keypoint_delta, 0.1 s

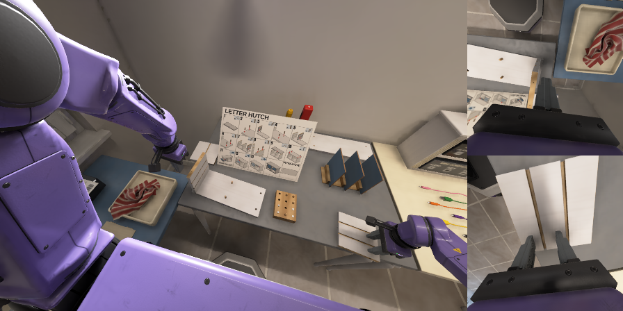R 528 671 98, 0 100 0, 38 0 92, 42. L -203 490 324, 0 100 1, -94 0 35, 0. Base. Head 14 52. Camera 698, 0 79 62, 100 0 0

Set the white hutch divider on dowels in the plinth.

R500500500501500500501500500 L501500500 B500500500
